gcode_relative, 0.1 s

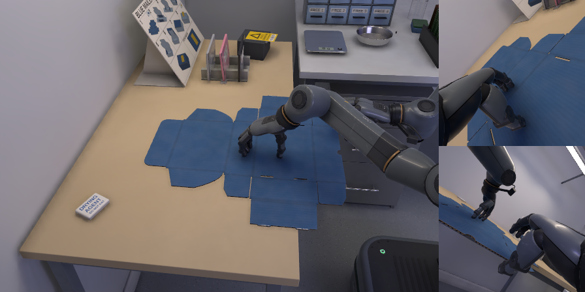R 408 -80 32, 72 -4 -69, 69 -5 72, 73, tips 17 2 124, 28 91 125, 6 91 125, -17 92 121. L 619 38 18, 1 0 -100, -97 23 -1, 73, tips 17 -2 123, 28 -91 125, 6 -91 124, -17 -91 121. Base. Camera 588 865 699, 14 -76 -63, -99 -16 -3

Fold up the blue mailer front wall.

T1 G91 G1 X11.3 Y0.3 Z-1.7 A0.0 B0.0 C0.0 S72.5
T2 G91 G1 X0.0 Y0.0 Z0.0 A0.0 B0.0 C0.0 S72.9
